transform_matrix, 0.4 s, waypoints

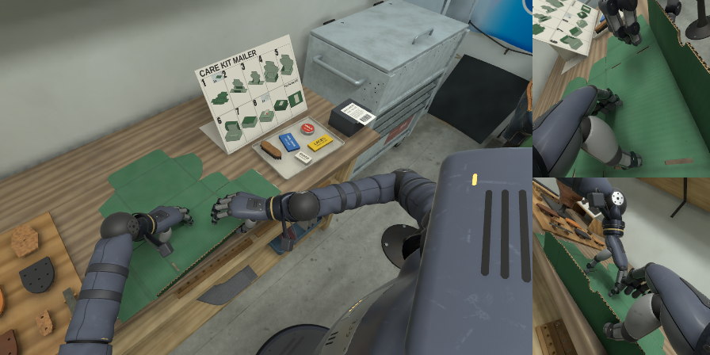R 478 -41 898, 40 32 -86, 68 52 52, 57, tips 16 8 125, 21 80 125, 4 80 125, -12 81 122, -27 83 109. L 578 64 836, 1 -1 -100, -28 96 -2, 85, tips 16 3 124, 21 -96 125, 3 -97 125, -12 -96 122, -28 -97 106. Base. Camera 148 175 1578, 43 -47 -78, -70 -71 4
right matrix: -0.609 0.684 0.402 0.478 0.793 0.516 0.323 -0.041 0.013 0.516 -0.856 0.898; gripper: 0.057; thumb: 0.016 0.008 0.125; index: 0.021 0.080 0.125; middle: 0.004 0.080 0.125; ring: -0.012 0.081 0.122; little: -0.027 0.083 0.109
left matrix: -0.960 -0.278 0.013 0.578 -0.278 0.960 -0.015 0.064 -0.008 -0.018 -1.000 0.836; gripper: 0.085; thumb: 0.016 0.003 0.124; index: 0.021 -0.096 0.125; middle: 0.003 -0.097 0.125; ring: -0.012 -0.096 0.122; little: -0.028 -0.097 0.106
base: 0.000 0.000 0.000

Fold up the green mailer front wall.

right matrix: -0.434 0.858 0.276 0.541 0.901 0.412 0.136 -0.044 0.003 0.308 -0.951 0.888; gripper: 0.038; thumb: 0.013 0.021 0.123; index: 0.021 0.079 0.125; ring: -0.012 0.082 0.122; little: -0.027 0.084 0.109
left matrix: -0.964 -0.267 0.004 0.579 -0.267 0.963 -0.021 0.066 0.002 -0.021 -1.000 0.815; gripper: 0.070; thumb: 0.007 -0.011 0.125; middle: 0.004 -0.097 0.126; little: -0.028 -0.097 0.107
